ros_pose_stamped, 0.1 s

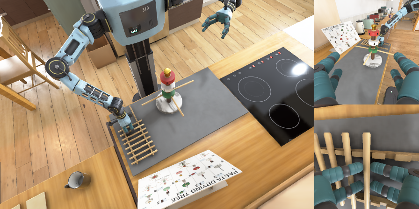R 466 -310 11, 26 0 -97, -97 -2 -26, 9, tips 19 -13 109, 19 13 109, -19 13 109, -19 -13 109. L 321 332 347, 41 -87 -27, -91 -42 -4, 100, tips 19 58 131, 19 -58 131, -19 -58 131, -19 58 131. Base. Camera 886 -229 939, -46 14 -88, 44 89 -9
right_pose: {position: {x: 0.4658, y: -0.3100, z: 0.0113}, orientation: {x: -0.707, y: 0.695, z: -0.093, w: 0.091}}
right_gripper: {position: 0.0094}
right_thumb: {thumb_x: 0.0186, thumb_y: -0.0127, thumb_z: 0.1090}
right_index: {index_x: 0.0186, index_y: 0.0129, index_z: 0.1092}
right_middle: {middle_x: -0.0186, middle_y: 0.0133, middle_z: 0.1090}
right_ring: {ring_x: -0.0186, ring_y: -0.0133, ring_z: 0.1089}
left_pose: {position: {x: 0.3205, y: 0.3315, z: 0.3469}, orientation: {x: 0.664, y: -0.438, z: 0.518, w: 0.314}}
left_gripper: {position: 0.0996}
left_thumb: {thumb_x: 0.0189, thumb_y: 0.0579, thumb_z: 0.1311}
left_index: {index_x: 0.0186, index_y: -0.0579, index_z: 0.1313}
left_middle: {middle_x: -0.0186, middle_y: -0.0579, middle_z: 0.1313}
left_ring: {ring_x: -0.0186, ring_y: 0.0575, ring_z: 0.1312}
base: {forward: 0.0000, left: 0.0000, turn_left: 0.000}

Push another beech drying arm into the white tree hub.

right_pose: {position: {x: 0.4661, y: -0.3104, z: 0.0100}, orientation: {x: -0.707, y: 0.695, z: -0.094, w: 0.092}}
right_gripper: {position: 0.0055}
right_thumb: {thumb_x: 0.0186, thumb_y: -0.0117, thumb_z: 0.1080}
right_index: {index_x: 0.0186, index_y: 0.0109, index_z: 0.1082}
right_middle: {middle_x: -0.0186, middle_y: 0.0113, middle_z: 0.1081}
right_ring: {ring_x: -0.0186, ring_y: -0.0113, ring_z: 0.1079}
left_pose: {position: {x: 0.3202, y: 0.3315, z: 0.3470}, orientation: {x: 0.664, y: -0.438, z: 0.518, w: 0.314}}
left_gripper: {position: 0.0999}
left_thumb: {thumb_x: 0.0188, thumb_y: 0.0580, thumb_z: 0.1311}
left_index: {index_x: 0.0186, index_y: -0.0582, index_z: 0.1312}
left_middle: {middle_x: -0.0186, middle_y: -0.0582, middle_z: 0.1312}
left_ring: {ring_x: -0.0186, ring_y: 0.0578, ring_z: 0.1311}
base: {forward: -0.0001, left: 0.0001, turn_left: 0.000}
